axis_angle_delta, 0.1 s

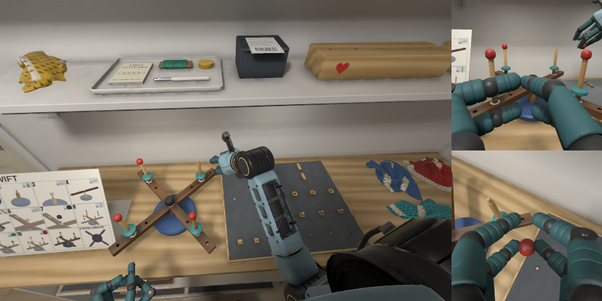R 520 -193 234, 72 10 -68, 15 -99 1, 11, tips 19 -14 131, 19 14 131, -19 16 132, -19 -15 132. L 320 135 192, 89 -42 16, -43 -90 0, 0, tips 1 0 133, 19 -13 105, -19 -13 106, -19 13 105. Base. Head -24 46. Camera 125 -32 725, 64 -28 -72, -41 -91 0

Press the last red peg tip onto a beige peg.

right position: 2.9 4.3 1.1; rotation: 0.00 0.02 1.00 4.1; gripper: 1.1; thumb: 0.0 0.1 0.0; index: 0.0 0.0 0.1; middle: 0.0 -2.6 -1.3; ring: 0.0 2.6 -1.3
left position: 0.0 0.0 0.0; rotation: 0.33 -0.76 -0.56 0.1; gripper: 0.0; thumb: 0.0 0.0 0.0; index: 0.0 0.0 0.0; middle: 0.0 0.0 0.0; ring: 0.0 0.0 0.0
base: 0.0 0.0 0.0
